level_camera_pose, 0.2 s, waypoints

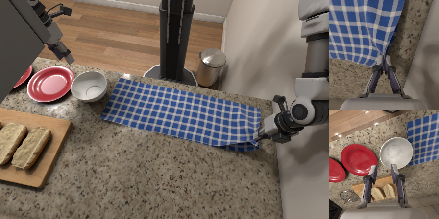R -354 438 432, 0 100 0, 89 0 -46, 37. L 349 563 177, -7 100 1, 97 7 -23, 3. Camera 632, 1 89 45, 100 -1 0
R411609358500600500589500454037 L587641294493600501597507477003

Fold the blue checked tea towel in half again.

L586634295492600502597509477006
